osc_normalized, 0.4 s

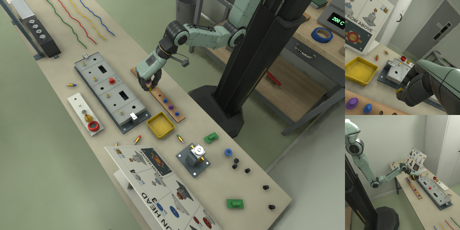R 580 63 104, 6 1 -100, 100 4 6, 0, tips 19 44 148, 22 69 149, 8 53 81, -13 49 72. Camera 744 554 799, -24 -41 -88, -90 44 4

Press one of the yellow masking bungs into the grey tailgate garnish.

[0.612, -0.043, 0.016, -0.009, 0.000, 0.000, 1.00, 0.000, 0.000, 0.000, 0.000, 0.000, 0.000, 0.001, 0.001, -0.015, 0.000, 0.002, -0.013]
